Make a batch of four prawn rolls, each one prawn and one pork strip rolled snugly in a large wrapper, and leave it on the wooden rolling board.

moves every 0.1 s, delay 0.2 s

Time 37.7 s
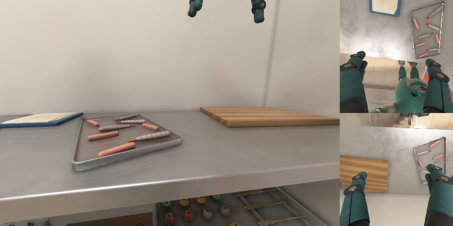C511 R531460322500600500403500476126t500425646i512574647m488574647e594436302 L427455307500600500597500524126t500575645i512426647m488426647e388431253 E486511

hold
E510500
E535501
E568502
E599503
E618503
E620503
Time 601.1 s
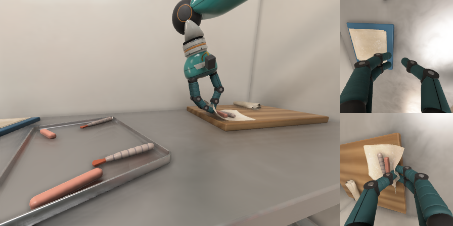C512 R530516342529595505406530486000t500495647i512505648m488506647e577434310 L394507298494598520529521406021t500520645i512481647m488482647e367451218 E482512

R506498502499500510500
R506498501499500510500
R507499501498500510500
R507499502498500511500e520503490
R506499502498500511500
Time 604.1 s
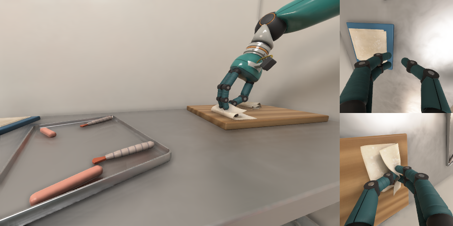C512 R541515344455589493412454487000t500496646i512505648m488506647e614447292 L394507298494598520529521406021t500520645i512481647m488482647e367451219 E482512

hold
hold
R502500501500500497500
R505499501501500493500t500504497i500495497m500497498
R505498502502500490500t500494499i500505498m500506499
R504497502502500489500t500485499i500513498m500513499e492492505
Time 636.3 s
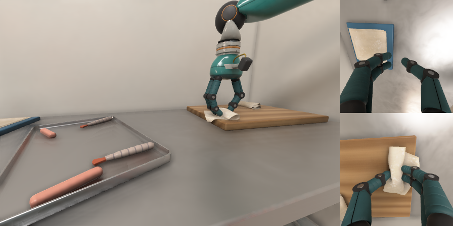C512 R539519342501600500403501476022t500479645i512519646m488519646e599443303 L394507298494598520529521406021t500520645i512481647m488482647e367451218 E482512

hold
hold
R500500500500497500500
R501500500500493500500
R501500500500489500500
R500500500500486500500
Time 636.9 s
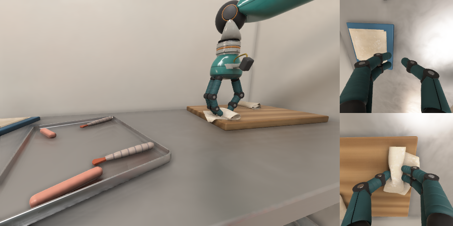C512 R539519342501600500404501471022t500479645i512519646m488519646e599443303 L394507298494598520529521406021t500520645i512481647m488482647e367451218 E482512

R500500500500485500500e499498500
R500500500500486500500
R500500500500489500500
R500500500500491500500
hold
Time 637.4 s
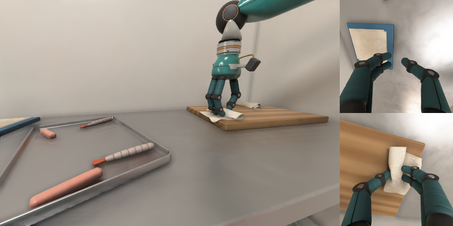C512 R539519342501600501415501448022t500479645i512518646m488519646e599443303 L394507298494598520529521406021t500520645i512481647m488482647e367451218 E482512

hold
R500501500500503500500
R500501500500507500500
R500500500500510500500
R500500500500513500500
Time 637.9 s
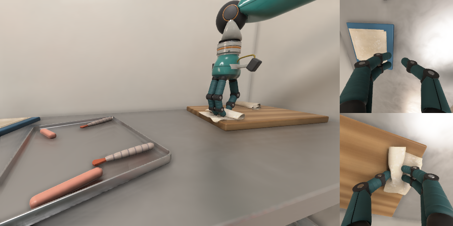C512 R539519342501600501414501449022t500479645i512518646m488519646e599443303 L394507298494598520529521406021t500520645i512481647m488482647e367451218 E482512

R500500500500514500500
R500500500500514500500
R500500500500511500500
R500500500500508500500
hold
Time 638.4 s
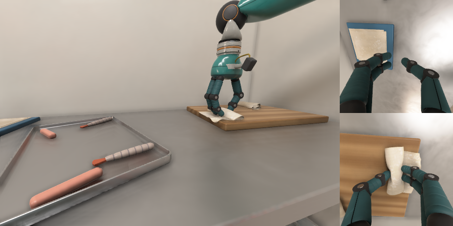C512 R539519342501600500404501471022t500479645i512518646m488519646e599443303 L394507298494598520529521406021t500520645i512481647m488482647e367451218 E482512

R499501500500501500500
hold
R500500500
hold
R500500500500500501500
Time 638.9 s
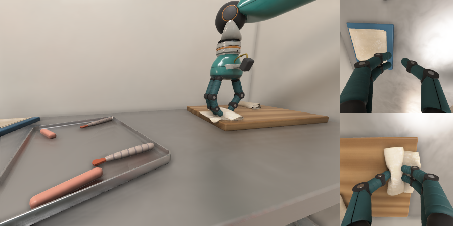C512 R539519342501600500403501474022t500479645i512518646m488519646e599443303 L394507298494598520529521406021t500520645i512481647m488482647e367451218 E482512

R499500500500499502500
R498500500500497501500
R496501499500496500500
R496501499500496500500
R497500499500496500500e496497501
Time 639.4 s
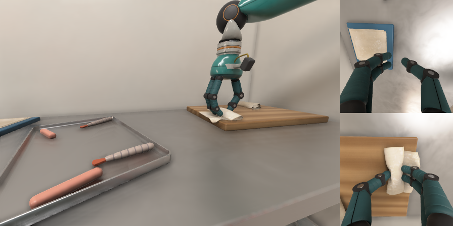C512 R538519342500600500404500472022t500479645i512518646m488519646e600443303 L394507298494598520529521406021t500520645i512481647m488482647e367451218 E482512

R497500499500496500500
R497500499500496500500
R497500500500496500500
R498500500
R498500500500499500500
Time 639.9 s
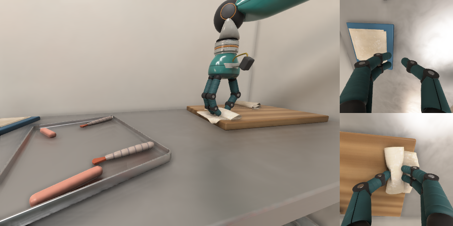C512 R536518342500600500407500463022t500479645i512518646m488519646e598442304 L394507298494598520529521406021t500520645i512481647m488482647e367451218 E482512

hold
hold
hold
R502501500500503500500
R503501501500506500500
R504501501500507500500
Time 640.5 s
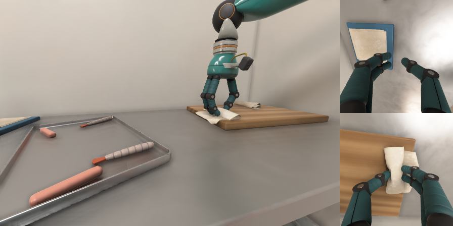C512 R536518342500600500407500463022t500479645i512518646m488519646e598442304 L394507298494598520529521406021t500520645i512481647m488482647e367451218 E482512

R504501501499507500500
R504500501499507500500
R503500501500506500500
hold
R501500500500501500500
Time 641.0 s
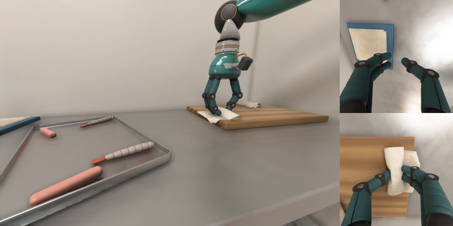C512 R538518342500600499403500476022t500479645i512518646m488519646e599442303 L394507298494598520529521406021t500520645i512481647m488482647e367451219 E482512

hold
hold
Ri500499500
Rt500499500i500502500m500501500
Rt500494500i500507500m500507500
Rt500490500i500511500m500511500
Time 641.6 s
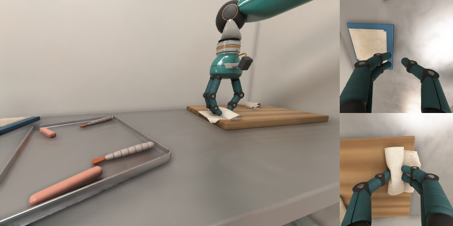C512 R538518342500600500403500478022t500479645i512519646m488519646e599442303 L394507298494598520529521406021t500520645i512481647m488482647e367451218 E482512

hold
hold
hold
hold
hold
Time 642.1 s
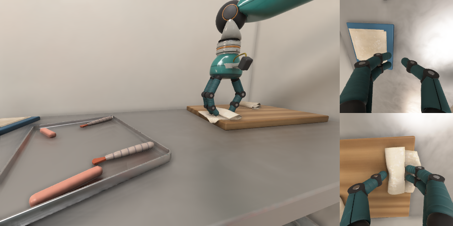C512 R538518342500600500403500477043t500469645i512530646m488530646e599443303 L394507298494598520529521406021t500520645i512481647m488482647e367451218 E482512

R499499499
R498499499
hold
R499500500
hold
hold
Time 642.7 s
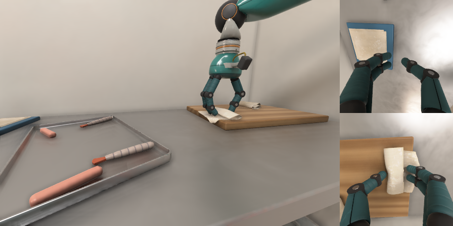C512 R537518342500600500403500477043t500469645i512530646m488530646e599442303 L394507298494598520529521406021t500520645i512481647m488482647e367451218 E482512

R499496500500501500500
R498492500
R498490500500501499500
R497490500501502498500
R495492499501502496500
R495494498501501494500
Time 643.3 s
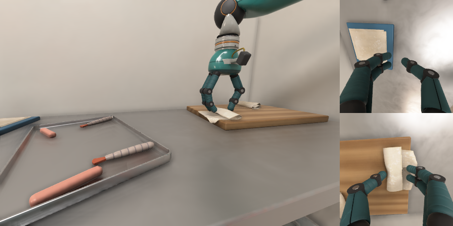C512 R536515342501600500402500479043t500469645i512530646m488530646e598441303 L394507298494598520529521406021t500520645i512481647m488482647e367451218 E482512

R497496499
hold
R500500500
hold
R499500500500500499500t500503500i500496500m500497500
R497500500501501497500t500511500i500489500m500489500
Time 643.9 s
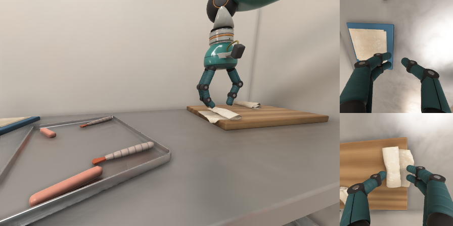C512 R535512342506600501402506481043t500469645i512530646m488530646e595440304 L394507298494598520529521406021t500520645i512481647m488482647e367451218 E482512

R494499499501501494500t500506499i500496499m500496499e486493505
R490499498502501491500t500501500i500498500m500499500
R486499499502502488500t500504500i500496500m500496500
R486501499502502486500t500503501i500497501m500497501
R486501499503502486500i500496501
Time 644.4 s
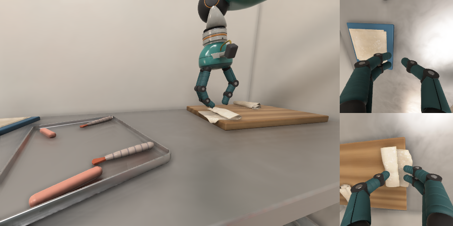C512 R532512341517598503403518483032t500475645i512524646m488525646e585437308 L394507298494598520529521406021t500520645i512481647m488482647e367451218 E482512

R486502498503502487500t500501500i500499500m500499500
R486503498502502488500t500511496i500491497m500491497
R488506498501502489500t500502500i500498500m500497500
R490508498501501490500t500505499i500495499m500496499
R493507499501501492500t500496502i500503501m500502501
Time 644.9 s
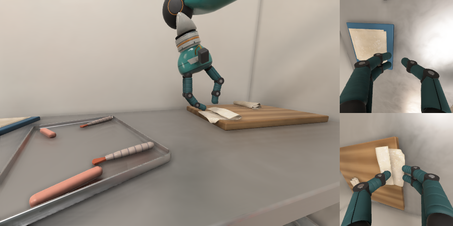C512 R525513340539592506409540487022t500481645i512519646m488520646e569436313 L394507298494598520529521406021t500520645i512481647m488482647e367451219 E482512

R495505500501501495500e483500501
R498503500
Rm500501501
R500500500500500500500
R500500500
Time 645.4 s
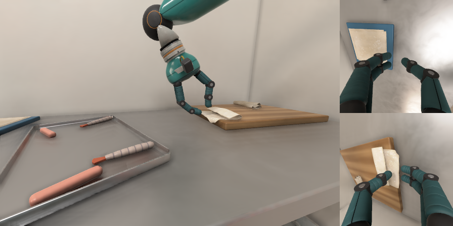C512 R522516340551586506415551490020t500481645i512518646m488518646e558437315 L394507298494598520529521406021t500520645i512481647m488482647e367451218 E482512

hold
R500502499
R500504499
R500505500
R501506500
R501506500500500499500
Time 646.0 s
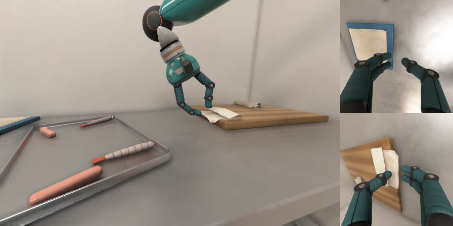C512 R522517340551586506415551490020t500481645i512519646m488519647e558438315 L394507298494598520529521406021t500520645i512481647m488482647e367451218 E482512

R501505500
R501505501500501500500
R502505501500501500500
R503504501500501499500
R503503501
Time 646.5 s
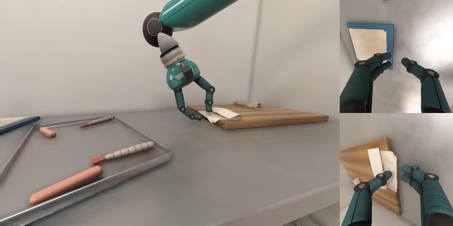C512 R522519340551586506415552490020t500481645i512519646m488519647e557439315 L394507298494598520529521406021t500520645i512481647m488482647e367451218 E482512

R504503501
R505502501
R504501501
R502501500
R501501500
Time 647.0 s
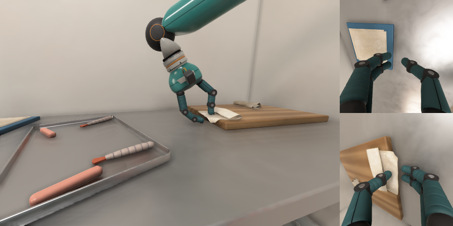C512 R525521341552585505415552491020t500481645i512519646m488519647e559440316 L394507298494598520529521406021t500520645i512481647m488482647e367451218 E482512

hold
hold
R501500500t500499500
R502500500
R503500500
R503499501
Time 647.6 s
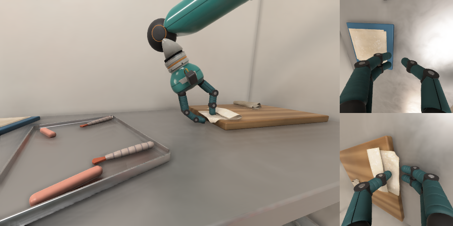C512 R526522341552585505415553491021t500480645i512519646m488519647e559440316 L394507298494598520529521406021t500520645i512481647m488482647e367451218 E482512

R503498501
R503498500
R503498500
R502497501500500501500
R501496500500500502500
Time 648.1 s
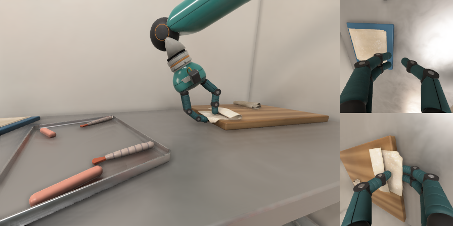C512 R527521341552585505415552491021t500480645i512519646m488519647e561440315 L394507298494598520529521406021t500520645i512481647m488482647e367451218 E482512

R500496500500500502500
R499497500
R499498500500500501500
R499499500
hold
